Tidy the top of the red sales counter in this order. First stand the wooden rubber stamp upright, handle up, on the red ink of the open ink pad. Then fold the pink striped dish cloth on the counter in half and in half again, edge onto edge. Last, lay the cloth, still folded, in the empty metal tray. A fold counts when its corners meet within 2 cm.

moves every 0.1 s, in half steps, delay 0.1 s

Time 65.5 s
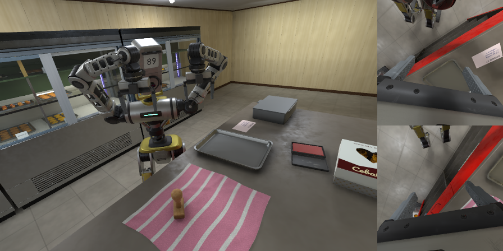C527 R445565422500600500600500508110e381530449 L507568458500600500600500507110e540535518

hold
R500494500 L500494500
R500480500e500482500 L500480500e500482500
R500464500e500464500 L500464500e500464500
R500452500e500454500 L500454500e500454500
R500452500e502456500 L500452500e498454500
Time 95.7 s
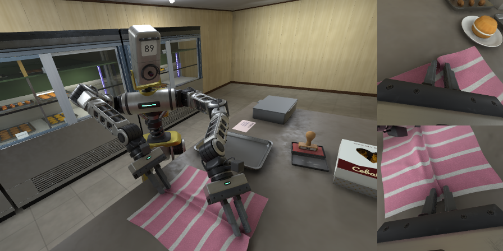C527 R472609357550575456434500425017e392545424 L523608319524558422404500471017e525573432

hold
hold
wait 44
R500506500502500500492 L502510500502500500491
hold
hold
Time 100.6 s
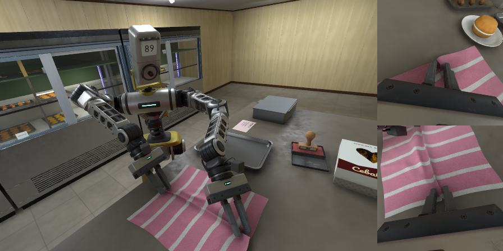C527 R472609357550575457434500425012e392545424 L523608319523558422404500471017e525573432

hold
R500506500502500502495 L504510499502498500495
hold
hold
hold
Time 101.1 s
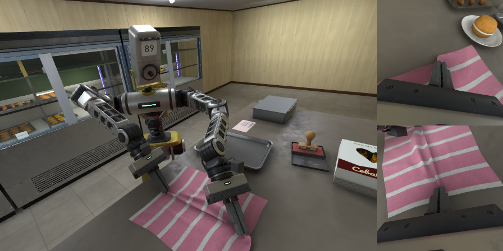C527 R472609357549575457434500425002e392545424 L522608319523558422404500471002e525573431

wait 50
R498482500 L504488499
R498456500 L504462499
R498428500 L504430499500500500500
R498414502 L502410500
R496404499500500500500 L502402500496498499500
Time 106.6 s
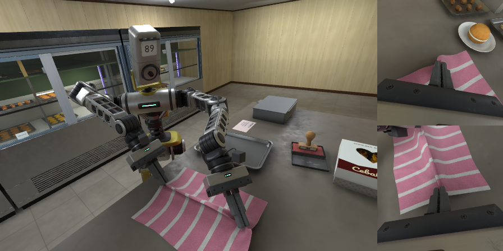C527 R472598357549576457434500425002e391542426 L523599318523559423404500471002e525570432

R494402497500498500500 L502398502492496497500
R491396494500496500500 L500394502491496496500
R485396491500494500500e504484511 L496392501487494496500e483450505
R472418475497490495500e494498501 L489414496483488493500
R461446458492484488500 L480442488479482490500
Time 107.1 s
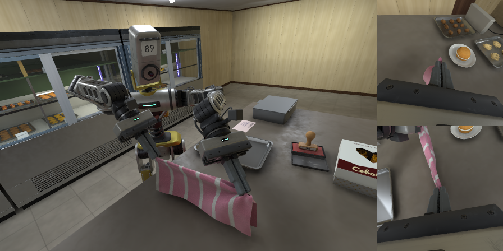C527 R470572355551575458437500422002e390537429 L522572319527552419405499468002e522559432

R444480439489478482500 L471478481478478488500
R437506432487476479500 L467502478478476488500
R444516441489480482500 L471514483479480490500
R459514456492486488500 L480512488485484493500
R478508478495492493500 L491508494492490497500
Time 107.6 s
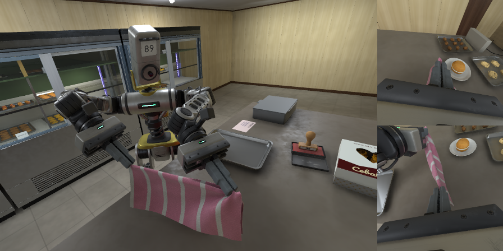C527 R456569341569562463452501412002e382548423 L514569315546533418413500451002e510558429

hold
hold
L506500501500500500500
hold
hold
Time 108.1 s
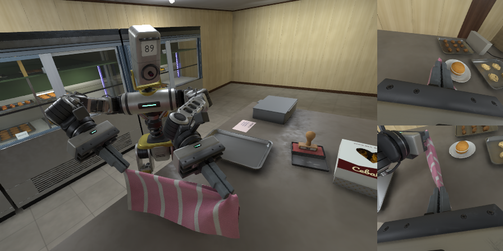C527 R454570339571560464454500411002e381551421 L513570314548531418414500449002e506559428

hold
hold
hold
hold
hold
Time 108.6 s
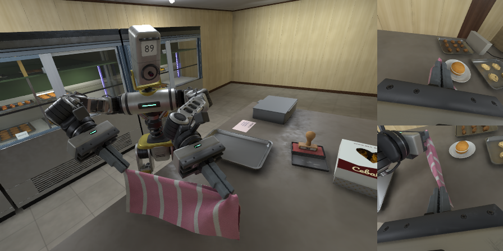C527 R454570339571560464454500411002e381551421 L513570314548531418414500449002e507559428

hold
hold
hold
hold
hold
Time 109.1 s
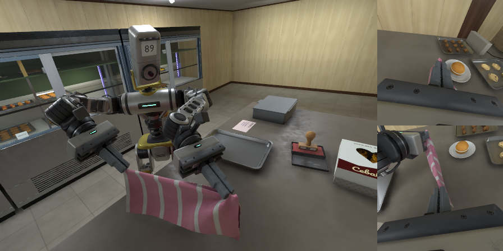C527 R454570339571560464454500411002e381551421 L513570314548531418414500449002e507559428

hold
hold
hold
hold
hold
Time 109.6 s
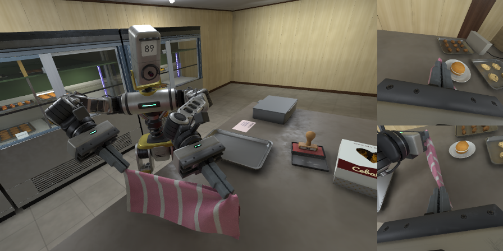C527 R454570339571560464454500411002e381551421 L513570314548531418414500449002e507559428

hold
hold
hold
hold
hold
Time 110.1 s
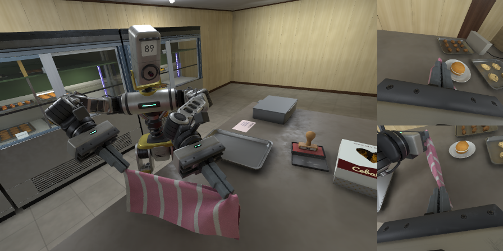C527 R454570339571560464454500411002e381551421 L513570314548531418414500449002e507559428

hold
hold
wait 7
R504512511504500509500 L508512510509500506500
R510524522509500518500 L515524521520500512500
R516532533511500526500 L523530531527498517500
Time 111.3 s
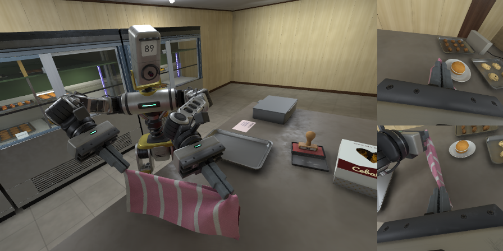C527 R454571340570562464454500411002e382551421 L513571315548534419414500449002e507559428

R517534540513500527500 L523532539529500517500
R521534553509500518500 L527532552524500514500
R527534566504502509500 L533532565519500509500
R529536574 L534536573513500506500
R529542574e471468517 L533542575507500505500
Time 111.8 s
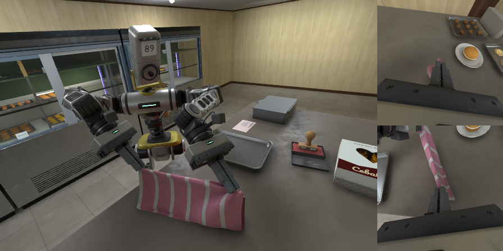C527 R460579352558575470454500411002e382545424 L519579326543555428414500449002e521557433

R528550570e479472516 L534552571506500503500
R527558566e489478514 L533558567
R523562563 L528560560
R522562557 L525560555
R518556546 L520556544
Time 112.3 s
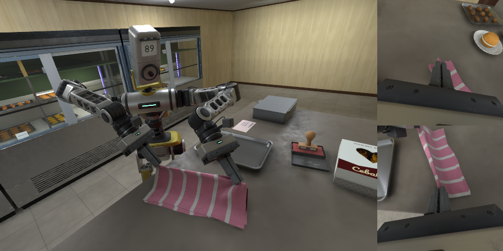C527 R468592369558576470454500411002e378539427 L526592344541559430414499449002e541560444

R514554537 L518554536
R509550530 L515550529
R508544526500498500512 L512544524500500500512
R507528519 L509526516
R504512513500500500518 L506510511500500500518
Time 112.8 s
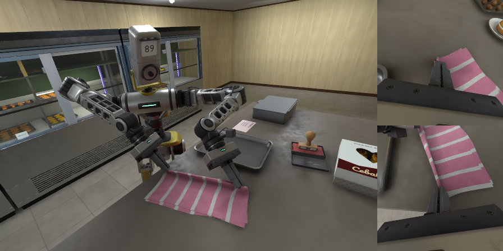C527 R471605378558576470454500411008e381537428 L530605353541559430414499449008e549565450

R504502511 L504500511
R505500515500500500510 L505498515502500500510e506492509
R509498520 L507496518
R510494522 L509494520
R510484522 L508486522
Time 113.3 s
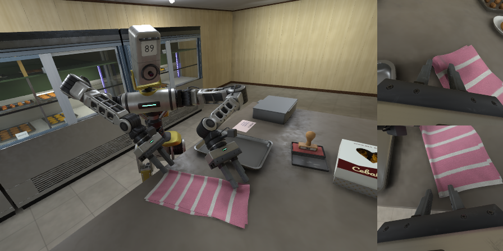C527 R473607382558575470454500411036e383535430 L532606357541559431414500449036e551565453

R509474520 L509476520
R506448513 L506464513
R499424508 L501456504500500500503
R482410519 L490460500500508500500
R467414537 L478470500500516500500
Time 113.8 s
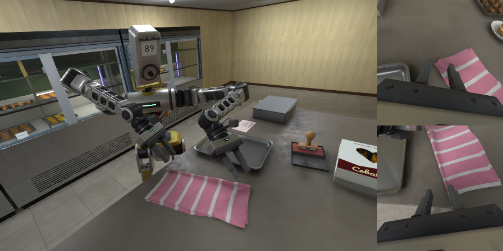C527 R474596386558575470454500411036e382530434 L534599361541559431414499449039e554563457

R463434546 L467470502500524500500
R466458541 L459466503500532500506
R480482523 L455464502500536500500
L455464502500536500503e507486518
L455472502500536500500
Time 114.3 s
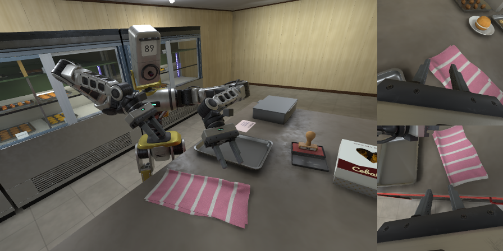C527 R466581395558575470454500411036e371522442 L525590361524559423404500470045e556561461

R502500500 L453480504500538500500
L453488504502538500500
R500500500 L455494504502536500500
L454506506500536500500
L452514508500536502500
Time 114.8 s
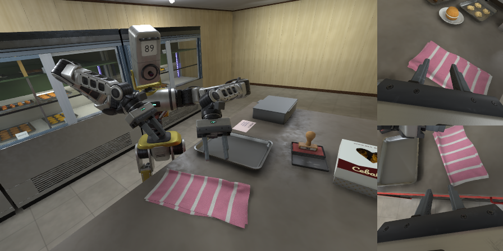C527 R467581396558575470454500411036e371522442 L512585362497560420400500504048e557560463

L454518506502536502500
L456518506500534500500
L464516506500530500500
L473512505500522500500
L486506501500512500500
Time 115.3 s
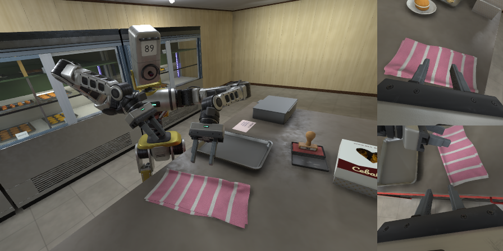C527 R467581396558575470454500411036e371522442 L501589364472560425406500535048e558564464

hold
hold
hold
L520510489504500499497e500494502
L543520477506500499500
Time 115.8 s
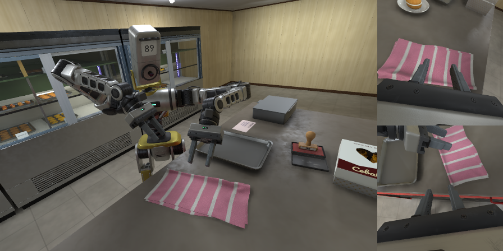C527 R467581396558575470454500411036e371522442 L499590364468560427408500540048e558564463

L566530461507498497494
L581538454509498496488
L586540450511500496500
L582540452511500496497
L563538465
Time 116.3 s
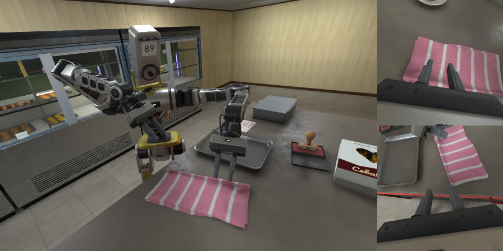C527 R467581396558575470454500411036e371522442 L518599353470567432408499539029e556567460

L542532479505500497500
L521530494
L508528501
L504520509
L506508513
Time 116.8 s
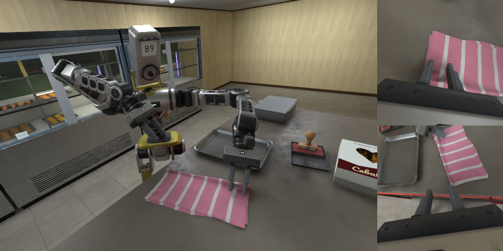C527 R467581395558575470454500411036e371522442 L526608349472570434408499539030e555570456

L507500516
L507500516
L507500516
L505500515
L504500511
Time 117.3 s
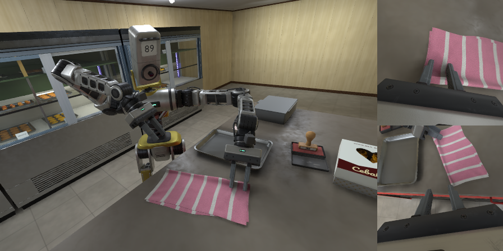C527 R467581395558575470454500411036e371522442 L528608353472570434408500539029e557571460

hold
hold
hold
L500484498500490500497
L501470496500478500500
L499468496500470500500
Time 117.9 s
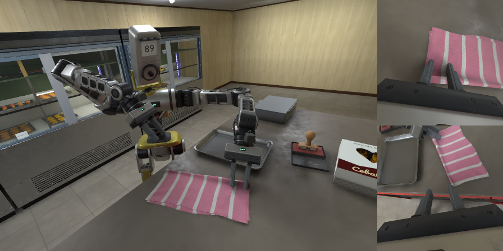C527 R467581395558576470454500411036e371522442 L529607354474570433407499536026e558570462

L501478496500464500500
L503488496500462500500e492472497
L504494499500462500500
L506496501502460500500
L506496501502460500500
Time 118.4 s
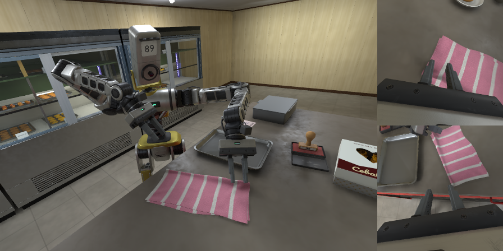C527 R467581396558575470454500411036e371522442 L529602353496570428400500506026e556564461

L504498501502462500500
L506498501500462500500
L506498501500460500500
L504498503502460502497
L504498503502460502500
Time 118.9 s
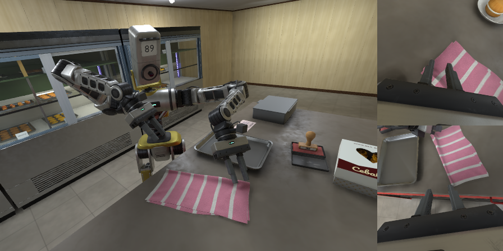C527 R467581396558575470454500411036e371522442 L530601354521570432405499470026e552561455

L506496503500462500500
L505498505500462498500
L503500505502462500500
L503500505502462500500e463486469
L503498505502462500500
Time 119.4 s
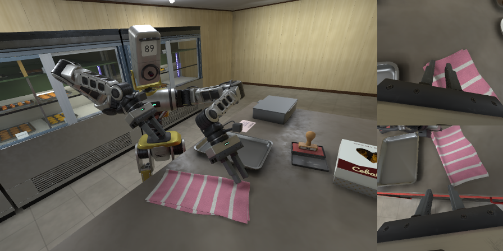C527 R467581396558575470454500411036e371522442 L532600355543571444421499439023e545559448

L503496505502460500500
L501498506502460500500
L501498506500462500500
L501500506500464500500
L501500506502470500500
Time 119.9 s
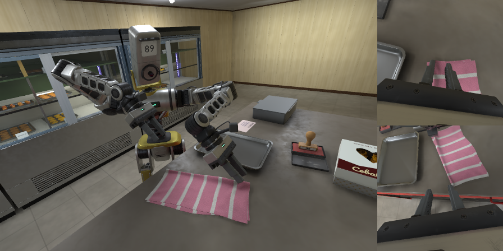C527 R467581395558575470454500411036e371523442 L532600356559572463448499415023e534557440

L499500504502478500500
L500498502500488500500
hold
hold
L504506501493500503500
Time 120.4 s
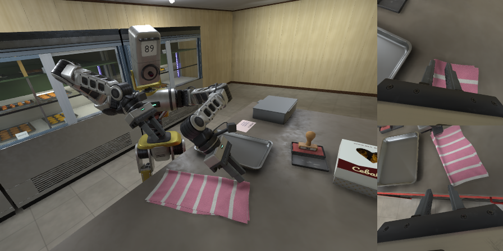C527 R467581396558575470454500411036e371523442 L532600357564572474463500407023e528557436

L506512503487498506504
L507518505481498507500
L507520505478498508500
L508522503482498507500
L506520501489500504500
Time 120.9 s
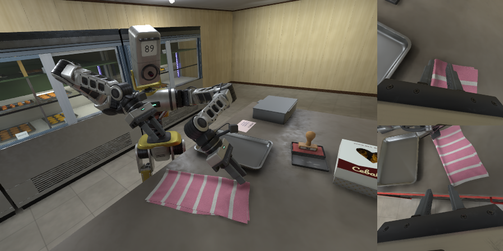C527 R467581396558575470454500411036e371523442 L534603358561571466465486407027e535559440

L502522498
L499520496
L498514498
L500506500500500500496
hold
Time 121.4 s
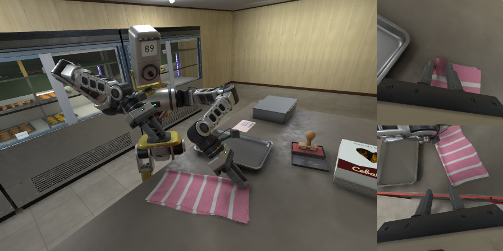C527 R467581396558575470454500411036e371523442 L534608358560571463465481408028e537561440

L501502504500500500497
hold
L503502505500500500496
L503504505
L503502505500498500496
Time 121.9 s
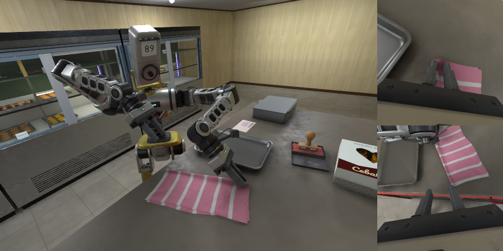C527 R467581396558575470454500411036e371523442 L534608358560571462465481408016e538561441

L503502505
L501502504
L502502502
hold
hold
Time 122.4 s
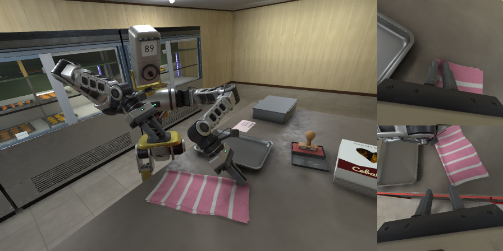C527 R466581396558575470454500411036e371523442 L535608360560570463466481408012e538561442

hold
L502498502515500497504
L504492503530500491508
L503494496535502486500
L501498492533502488500
L501504494522500492500
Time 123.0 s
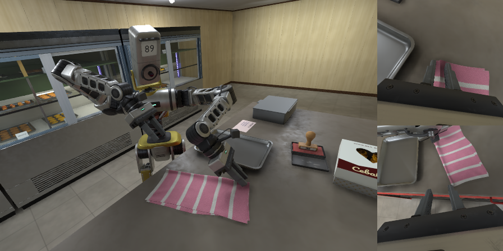C527 R467581395558575470454500411036e371523442 L536607360564572475465499406020e532561438

L501506496
L500506500
L500504500498500500494
L498504498
L499502494500500500495
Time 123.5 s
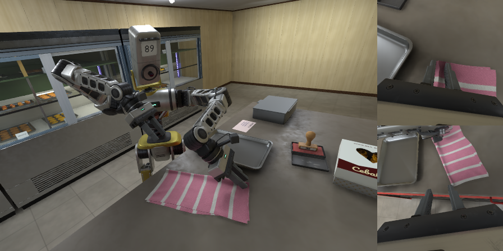C527 R467581396558575470454500411036e371523442 L536608359567572481465509407014e528562435

L497504491
L497504493500500502495
L497502493
L497502493
hold
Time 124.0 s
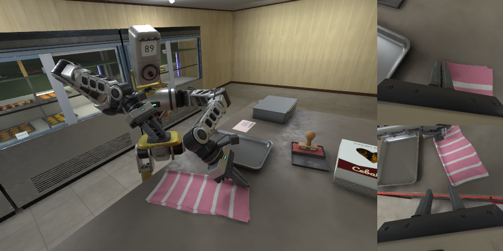C527 R467581396558575470454500411036e371523442 L535608357567572481465508407002e526562434

hold
hold
L500500498
L502490500
L502478500
L502468500
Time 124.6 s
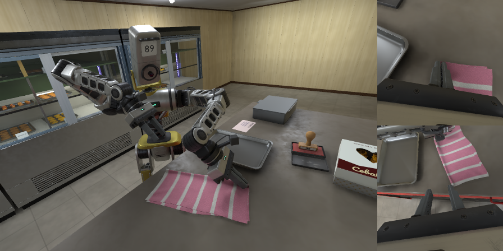C527 R467581395558575470454500411036e371523442 L535608357567572481465508407002e526562433

L500466502
L500466502
L502470502
L502482500
hold
